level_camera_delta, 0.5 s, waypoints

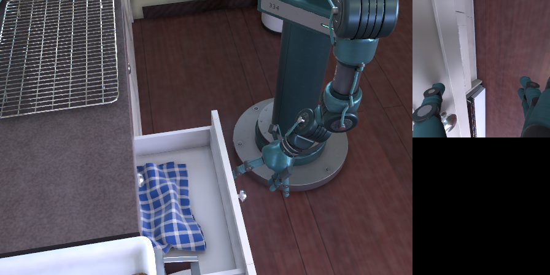R 102 1104 748, -57 82 -9, 81 58 13, 124, tips 0 -71 145, 35 103 129, 12 71 147, -12 71 147, -35 103 129. Camera 1102, -3 77 63, 100 3 0

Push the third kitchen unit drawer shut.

R380500482499500499502t500495498i500500500m500501499r500501499l500500500
